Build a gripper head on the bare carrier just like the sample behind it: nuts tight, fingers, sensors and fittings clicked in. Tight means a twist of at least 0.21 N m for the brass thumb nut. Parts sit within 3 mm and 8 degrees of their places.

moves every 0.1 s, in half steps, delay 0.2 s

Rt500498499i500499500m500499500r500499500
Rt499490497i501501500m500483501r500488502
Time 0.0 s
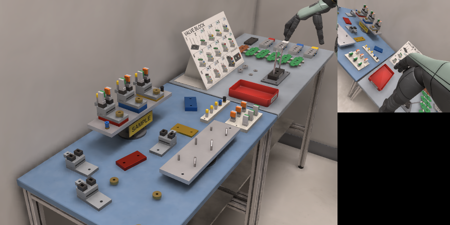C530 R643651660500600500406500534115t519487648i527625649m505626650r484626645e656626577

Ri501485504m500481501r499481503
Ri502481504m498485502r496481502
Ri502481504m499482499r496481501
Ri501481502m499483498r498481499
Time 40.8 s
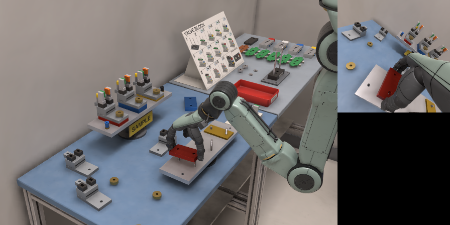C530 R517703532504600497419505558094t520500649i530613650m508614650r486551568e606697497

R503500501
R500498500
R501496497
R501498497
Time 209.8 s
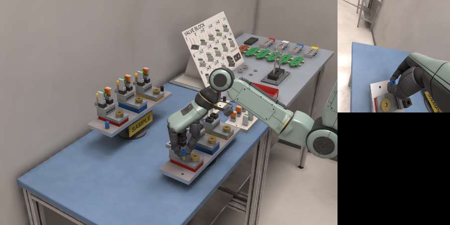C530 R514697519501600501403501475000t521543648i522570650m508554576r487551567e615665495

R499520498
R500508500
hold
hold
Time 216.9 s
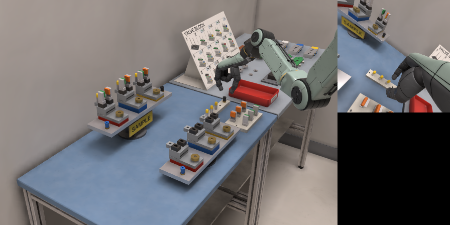C530 R562695635500600498419501559015t520532648i520581650m508552589r487549579e614651540

R507542566504518500500
R504548555503516501500
R502552539502512499500
R500558522504510498500
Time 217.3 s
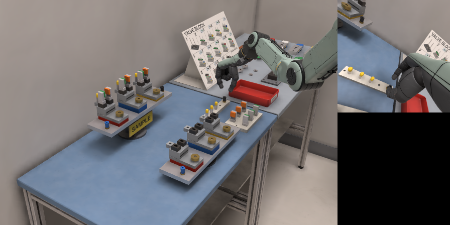C530 R564703653500600499429501570015t520532648i520581650m508552589r487549579e612641553

R500556509504506500500
R500544500
R500524500
R499510498
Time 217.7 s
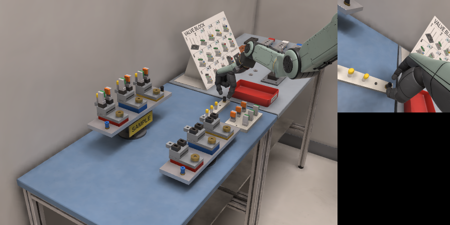C530 R565715659500600499434501575015t520532648i520581650m508552589r487549579e610635560

hold
hold
Rt500499500i500502500
Rt499502500i500498500
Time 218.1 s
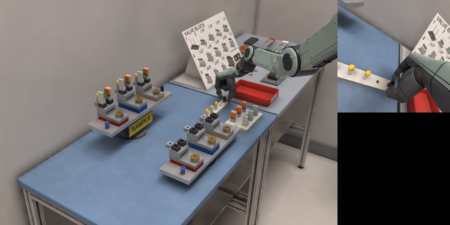C530 R565718659500600500434500575015t520532648i520581650m508552589r487549579e610634560

R499500498t499504500i500497500
R499500498500502500500
R499502498t500504500i500497500
R500502500t500503500i500497500
R498502501t500503500i500497500
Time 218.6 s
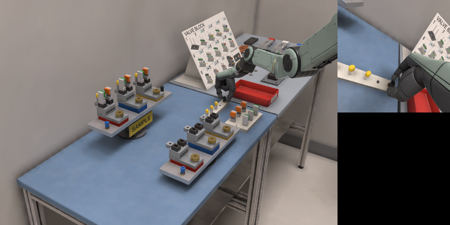C530 R565718659500600500434500575010t519536648i521578650m508552589r487549579e610634560

Rt500503500i500497500
R500502500t500503500i500497500
Rt500503500i500497500
R500496500t500503500i500496500
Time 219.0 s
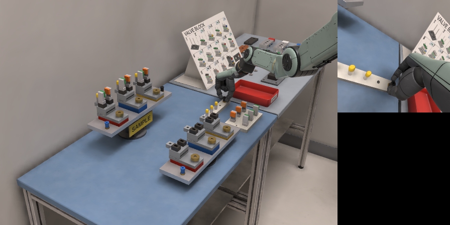C530 R564719659500600500434500576005t519539648i521575650m508552589r487549579e609634560

R500480500t500503500i500496500
R501466497t500503500i501496500
R501452488500496500500t500503499i500497499
R500444478499494498500t501510497i502491497m500500497r500500497
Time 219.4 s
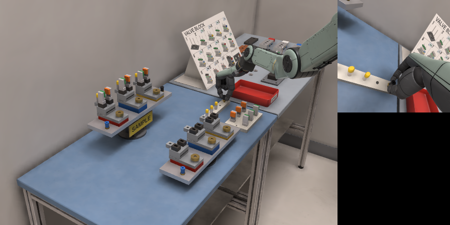C530 R565716659500600500435499576002t519541649i521572650m508552589r487549579e610635559

R499448462499494498500t502516494i503485494m500499496
R497460447498494501500t502516494i503485494r500500496
R497468438498494501500t502517494i502484494m500500496r500500497
R495470430497492499500t502516495m500500496r500500497
